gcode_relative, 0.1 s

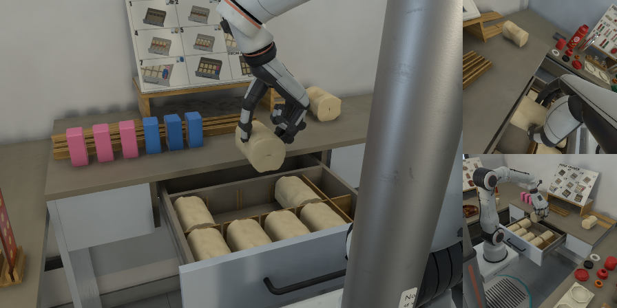R 508 -3 227, 12 24 -96, 1 -97 -24, 58, tips 21 24 176, 34 103 178, 9 103 178, -14 59 84, -30 58 76. Base. Camera -231 335 583, 85 -30 -44, -34 -94 -1

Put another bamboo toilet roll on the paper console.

G91 G1 X7.0 Y-18.7 Z3.2 A-0.4 B-0.5 C0.1 S43.3
